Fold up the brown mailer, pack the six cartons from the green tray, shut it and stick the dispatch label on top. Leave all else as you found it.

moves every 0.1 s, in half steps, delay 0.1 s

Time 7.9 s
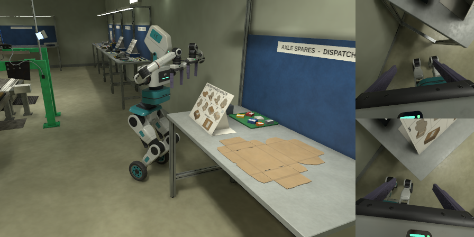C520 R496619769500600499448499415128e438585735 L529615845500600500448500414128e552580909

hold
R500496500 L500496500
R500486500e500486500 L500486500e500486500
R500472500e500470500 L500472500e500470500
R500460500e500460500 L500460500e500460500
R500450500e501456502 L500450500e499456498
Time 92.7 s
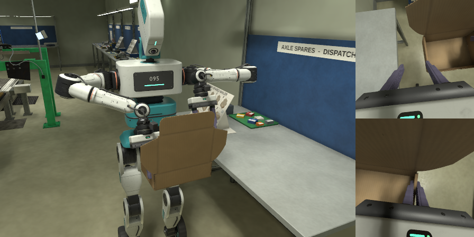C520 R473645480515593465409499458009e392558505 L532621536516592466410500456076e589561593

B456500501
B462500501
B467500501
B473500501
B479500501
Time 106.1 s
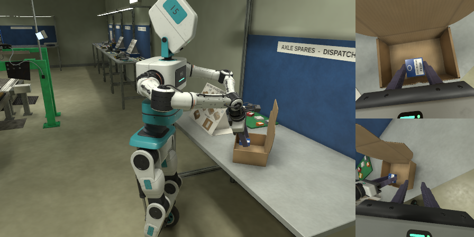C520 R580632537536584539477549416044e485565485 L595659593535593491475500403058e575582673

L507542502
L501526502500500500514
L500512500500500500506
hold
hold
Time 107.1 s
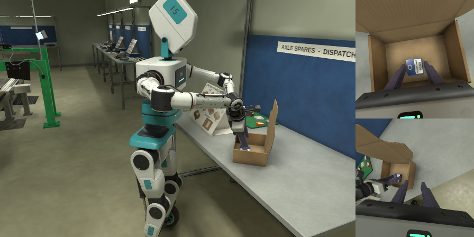C520 R580632537536584540477549416044e485566485 L596666593535593490474500403064e574584673

L506402532502500499496e506444540
L520426563503500501500
L534452590501502504500
L543472604501502504506
L547480611501502502514
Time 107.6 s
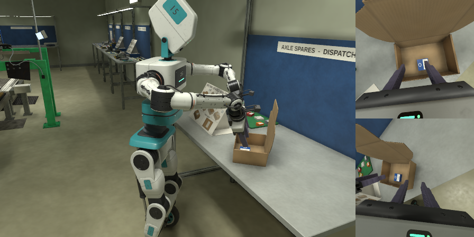C520 R580632537536584540477549416044e485566485 L599643605534594490473500404064e575572687

L548482613503502501520e468482600
L546480614503502501500
L546480614503502503500
L546480616
L546480616501502502500
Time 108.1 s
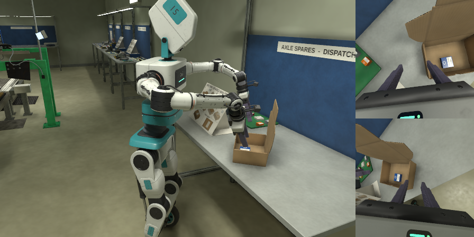C520 R580632537536584540477549416044e485566485 L612637637532594490470500404084e565568714

L540486617501504502500e450492562
L533494620503502501500e451494557
L518504620503502501500e447498552
L504516620503502503500
L497518620501502502500
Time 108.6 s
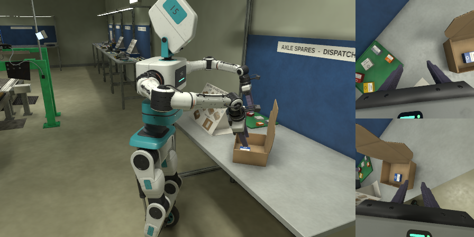C520 R580632537536584540477549416044e485565485 L622635669530595490468500405084e551567731

L495520621501502502500
L496520623503502501500
L495522621503502503500
L494520621501502504500
L494518621501502502500
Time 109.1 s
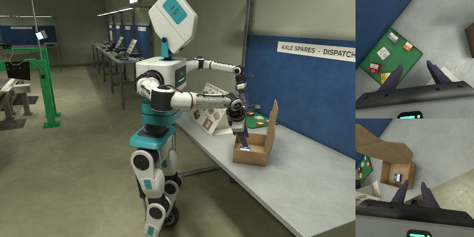C520 R580632537536584540477549416044e485566485 L621640703527596490466500406084e536569743

L494516621503502501500
L494518621503502501500
L495522619503504501500
L495528612
L496544576
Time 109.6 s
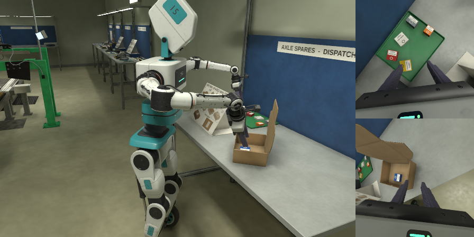C520 R580632537536584540477549416044e485566485 L619646737525596490463500407084e528569746

L497554537503500501500
L500536513
hold
hold
hold
